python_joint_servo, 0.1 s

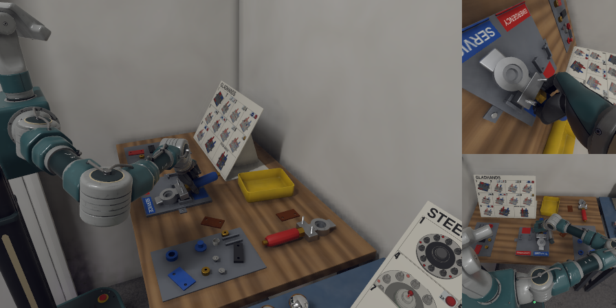R joints 77 80 -89 123 78 -46 -41, 464 -241 909, 37 -25 -90, 24 96 -17, 4, tips 14 33 121, 23 52 122, 4 52 122, -10 44 57, -22 41 51. Torso joints 680. Base. Camera 51 -1087 1530, 49 74 -46, 83 -56 -1
arm.servo_j([1.343, 1.388, -1.561, 2.148, 1.363, -0.804, -0.708])
arm.gripper.move(0.004)
arm.move_thumb(0.014, 0.033, 0.121)
arm.move_index(0.023, 0.052, 0.122)
arm.move_middle(0.004, 0.052, 0.122)
arm.move_ring(-0.010, 0.044, 0.057)
arm.move_little(-0.022, 0.041, 0.051)
torso.move(0.680)
base.move(0.000, 0.000, 0.000)

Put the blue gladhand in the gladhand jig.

arm.servo_j([1.344, 1.388, -1.560, 2.148, 1.365, -0.806, -0.709])
arm.gripper.move(0.032)
arm.move_thumb(0.015, 0.022, 0.124)
arm.move_index(0.024, 0.069, 0.125)
arm.move_middle(0.004, 0.071, 0.125)
arm.move_ring(-0.010, 0.040, 0.062)
arm.move_little(-0.021, 0.040, 0.055)
